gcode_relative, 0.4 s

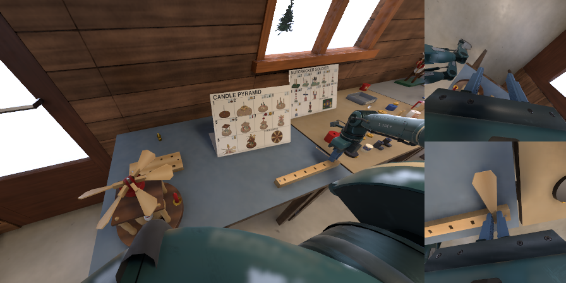R 309 -694 45, -6 -1 -100, -1 -100 2, 9. L 327 469 285, 0 -1 -100, 89 45 0, 51. Base. Head -20 43. Camera 107 -28 547, 68 -25 -69, -34 -94 0

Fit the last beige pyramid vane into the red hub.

T1 G91 G1 X0.0 Y-0.1 Z2.9 A0.2 B-0.1 C0.0 S5.8
